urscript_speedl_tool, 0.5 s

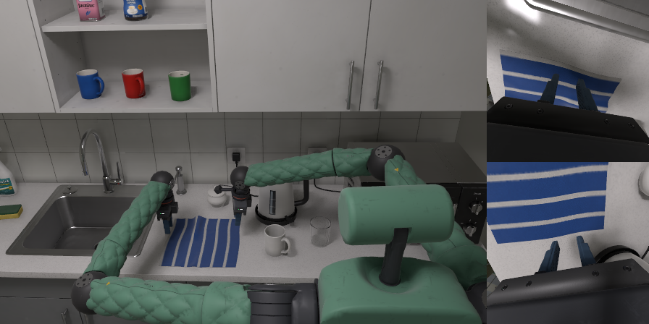R -54 1026 1386, -12 98 15, -6 -16 99, 34. L -325 1055 1379, 0 100 0, 5 0 100, 34. Camera 2027, -1 49 87, 100 3 0

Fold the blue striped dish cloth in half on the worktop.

speedl(in_tool([0.025, -0.049, 0.041, 0.27, -0.20, 0.22]), a=5) # right
rq_move(176) # right
speedl(in_tool([0.000, 0.000, 0.000, 0.00, 0.00, 0.00]), a=5) # left
rq_move(175) # left
